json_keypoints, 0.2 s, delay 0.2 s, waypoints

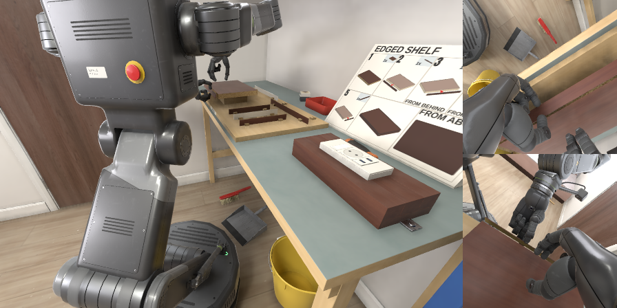R 524 -83 976, -6 -3 -100, -49 87 0, 43, tips 15 18 125, 24 75 125, 7 76 125, -10 40 66, -21 39 60. L 469 -53 920, 59 -78 -19, 7 -19 98, 8, tips 18 -30 107, 18 -61 108, 6 -45 62, -10 -43 56, -22 -42 51. Base. Camera -518 -374 1147, 85 20 -49, 21 -98 -3
{"right": {"points": [530.9, -78.6, 1095.8, 539.5, -109.9, 976.1, 508.7, -55.3, 976.0], "thumb": [15.3, 17.8, 124.7], "index": [23.9, 75.4, 125.5], "middle": [6.6, 75.7, 125.2], "ring": [-9.7, 40.2, 65.9], "little": [-21.3, 38.6, 59.9]}, "left": {"points": [398.1, 40.5, 943.0, 470.5, -55.7, 933.3, 468.5, -50.4, 906.0], "thumb": [17.6, -30.4, 107.0], "index": [17.8, -61.5, 108.4], "middle": [6.5, -45.3, 62.5], "ring": [-10.0, -42.5, 56.2], "little": [-21.8, -41.9, 50.9]}, "base": [0.0, 0.0, 0.000]}

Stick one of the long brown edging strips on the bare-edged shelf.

{"right": {"points": [516.1, -60.5, 1090.3, 532.4, -101.2, 974.2, 501.7, -46.7, 967.8], "thumb": [15.4, 17.6, 124.7], "index": [23.9, 75.4, 125.4], "middle": [6.5, 75.9, 125.9], "ring": [-9.8, 40.2, 65.6], "little": [-21.1, 38.6, 60.0]}, "left": {"points": [400.5, 39.0, 941.0, 472.6, -56.5, 927.4, 471.2, -52.7, 907.9], "thumb": [17.6, -35.4, 104.0], "index": [19.8, -52.7, 104.4], "middle": [6.5, -44.4, 63.0], "ring": [-10.2, -42.9, 56.7], "little": [-21.0, -42.0, 51.4]}, "base": [0.0, -0.4, 0.000]}
